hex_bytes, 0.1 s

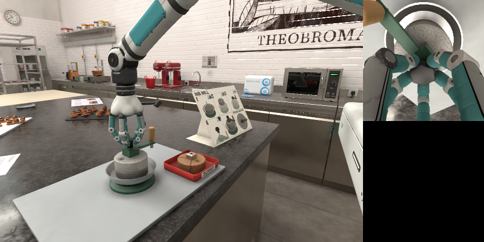R -173 244 647, 0 100 1, -67 1 -75, 29, tips 0 -23 146, 21 -7 147, 13 18 147, -13 18 147, -22 -7 147. Camera 411, 0 27 96, 100 1 0

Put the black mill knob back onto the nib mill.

8007FF8007FD7FF991E8D800800800800800800800800800800800800800800800
